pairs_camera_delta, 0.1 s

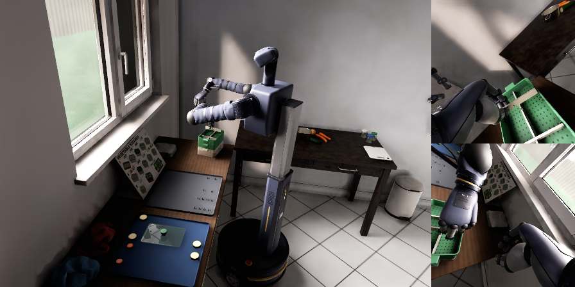R -114 -275 2359, -5 89 45, -77 25 -59, 14, tips 15 32 125, 21 61 125, 4 61 126, -12 62 122, -28 63 109. L -38 -125 2297, -2 86 51, -37 47 -80, 0, tips 15 -41 124, 23 -54 126, 6 -55 125, -9 -40 59, -20 -38 54. Base. Camera 1119, 5 -89 -45

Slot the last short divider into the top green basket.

R: position x=+0 y=+0 z=+0 grip=-1 thumb thumb_x=+0 thumb_y=+0 thumb_z=+0 index index_x=+0 index_y=+0 index_z=+0 middle middle_x=+0 middle_y=+0 middle_z=+0 ring ring_x=+0 ring_y=+0 ring_z=+0 little little_x=+0 little_y=+0 little_z=+0 | L: position x=-2 y=+4 z=+3 rotation rx=+1.9 ry=-0.7 rz=+0.8 thumb thumb_x=+2 thumb_y=-18 thumb_z=-7 index index_x=-2 index_y=+10 index_z=-4 middle middle_x=+0 middle_y=+8 middle_z=-4 ring ring_x=+0 ring_y=+0 ring_z=+0 little little_x=+1 little_y=+0 little_z=+0 | base forward=+0 left=+0 turn_left=+0.0
